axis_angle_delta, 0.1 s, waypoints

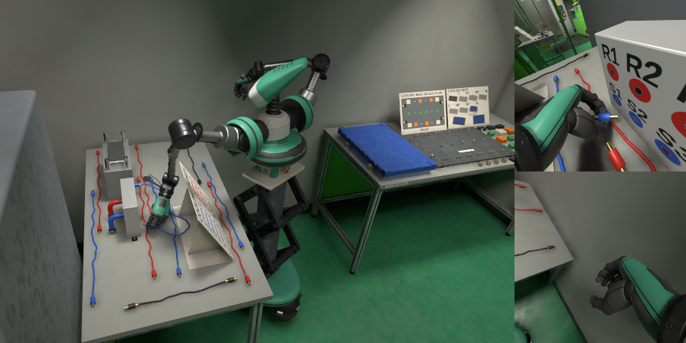R 415 -200 1204, 0 0 -100, 100 0 0, 28, tips 15 25 124, 21 68 125, 4 68 126, -12 69 122, -28 71 109. L 189 612 884, 21 36 -91, 74 -66 -9, 14, tips 16 -33 124, 23 -60 125, 6 -64 125, -10 -40 61, -21 -40 55. Base. Camera -976 1326 2093, 52 -65 -56, -75 -66 8

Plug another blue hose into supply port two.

right position: 0.0 -0.1 0.0; rotation: 0.52 -0.75 -0.41 0.1; gripper: 2.8; thumb: -0.1 0.0 0.0; index: 0.0 -0.1 0.0; middle: 0.0 0.0 0.0; ring: 0.0 0.0 0.0; little: 0.0 0.0 0.0
left position: -0.3 0.7 1.7; rotation: 0.16 -0.44 0.88 0.7; gripper: 0.0; thumb: 0.1 -1.2 -0.4; index: -0.1 0.7 -0.3; middle: 0.0 0.5 -0.1; ring: 0.0 0.0 -0.3; little: 0.0 0.0 -0.2
base: 0.0 0.0 -0.1
